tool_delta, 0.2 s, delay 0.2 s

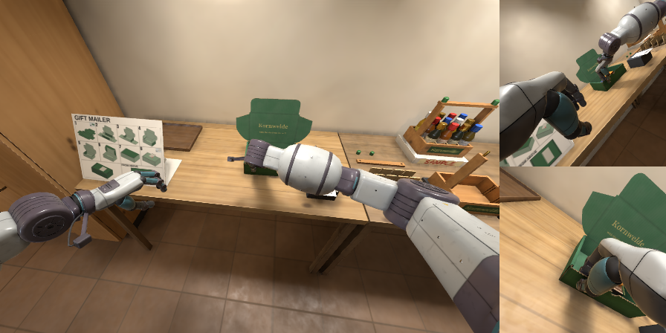R 19 617 612, 1 99 12, 9 -12 99, 0, tips 22 48 153, 30 66 155, 6 67 155. L -314 500 363, 26 88 38, -50 47 -73, 40, tips 21 -28 153, 30 -88 155, 6 -88 155. Base. Head -6 45. Camera 1455, 0 71 71, 100 0 0

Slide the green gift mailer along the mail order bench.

R547448494500501493500t503528489i499479492m500489496 L500500500t500500500 B500500500
